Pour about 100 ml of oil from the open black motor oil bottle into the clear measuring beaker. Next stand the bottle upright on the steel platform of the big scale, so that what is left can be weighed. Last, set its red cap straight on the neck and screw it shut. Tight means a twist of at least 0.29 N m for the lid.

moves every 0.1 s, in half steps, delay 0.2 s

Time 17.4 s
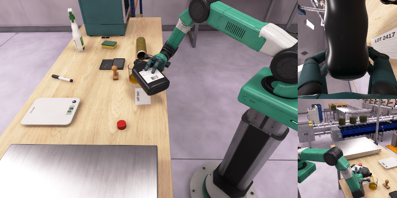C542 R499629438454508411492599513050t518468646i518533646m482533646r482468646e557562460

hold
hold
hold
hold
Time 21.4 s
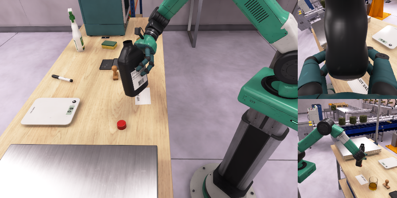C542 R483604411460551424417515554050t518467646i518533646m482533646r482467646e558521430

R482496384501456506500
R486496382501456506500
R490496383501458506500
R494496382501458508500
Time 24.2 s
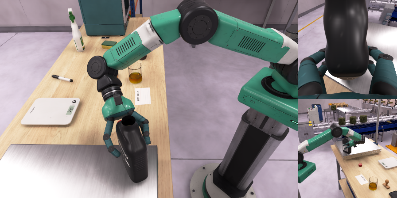C542 R485614330535553423409500458087t518448646i518551646m482551646r482449647e530547383

hold
R497498504i500499500m500499500
R494496511
R487492528504500503500
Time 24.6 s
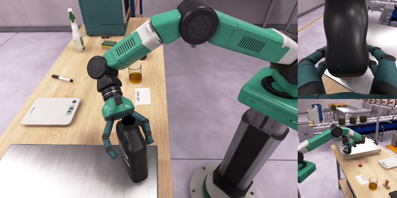C542 R485614330535553423409500458090t518447646i518553647m482553647r482448647e530547383

R478486547508500503500
R470480564511500506500
R463480579515498508500
R464490586520494515500
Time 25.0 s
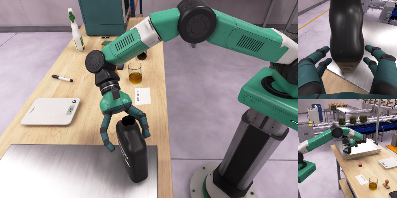C542 R482612336535556425409500458089t518447646i518552647m482552647r482447647e530547385

R467510584527488524500
R474534575531480533500
R481558570534472540500
R488568565536464542500
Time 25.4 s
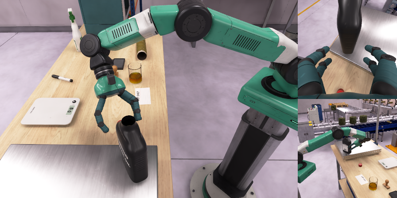C542 R476612352531570435412496453089t518447646i518552647m482552647r482447647e529549391

R492570564536458542500
R492562562536452540500
R490552561535450538500
R488542561533446535500
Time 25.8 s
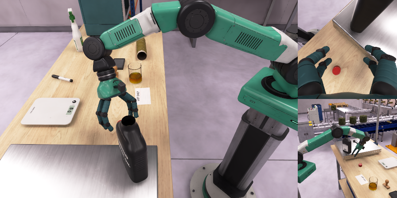C542 R473626366522589460428486432089t518447646i518552647m482552647r482447647e531546390

R489536559531444533500
R488528553530446529500
R489520545527450524500
R491512535522460518500
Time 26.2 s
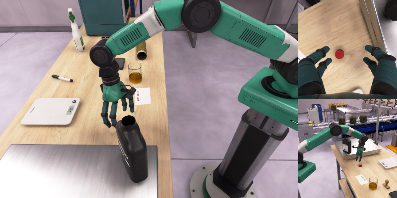C542 R471634378510598485460490409089t518447646i518552647m482552647r482447647e533541388

R492508523514472512500
R496504512509484507500
R497502504
hold
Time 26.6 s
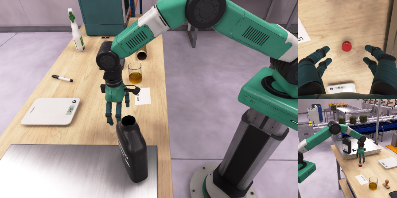C542 R469636384501600498484499401089t518447646i518552647m482552647r482447647e534538387

hold
hold
R500510500t500512500i500488500m500488500r500512500
R502524500
